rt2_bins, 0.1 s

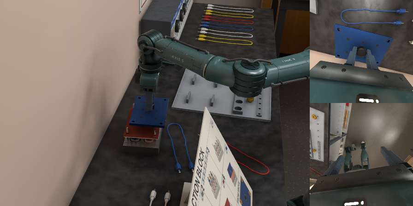R 382 -165 327, 0 0 -100, 0 -100 0, 110. L 257 719 138, 0 0 -100, -89 45 0, 28. Base. Camera -882 1143 889, 79 -31 -52, -35 -94 2

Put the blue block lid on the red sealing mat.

0 128 128 128 128 128 128 0 130 131 127 128 128 128 214 128 128 128
